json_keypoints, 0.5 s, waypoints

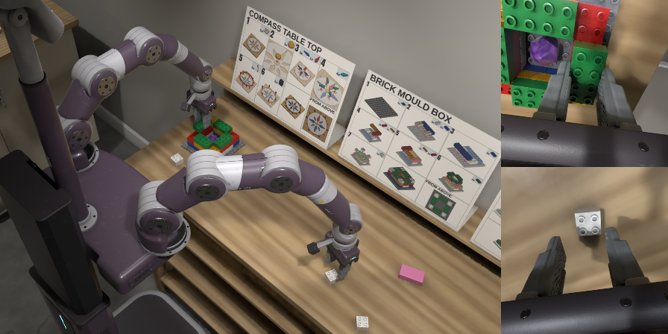R 400 -507 73, 0 -1 -100, 29 96 0, 44. L 533 177 84, 0 0 -100, -3 100 0, 30. Base. Camera -408 -893 1448, 49 44 -75, 68 -73 2
{"right": {"points": [399.9, -506.7, 192.5, 390.7, -538.2, 72.7, 409.6, -476.5, 72.4]}, "left": {"points": [533.9, 177.2, 203.8, 532.5, 202.4, 83.8, 534.1, 152.0, 83.8]}, "base": [0.0, 0.0, 0.000]}

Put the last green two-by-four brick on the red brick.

{"right": {"points": [399.9, -506.7, 192.6, 390.7, -538.1, 72.7, 409.6, -476.5, 72.4]}, "left": {"points": [535.1, 178.2, 195.4, 534.3, 187.4, 75.4, 535.0, 167.4, 75.5]}, "base": [0.0, -0.1, 0.000]}
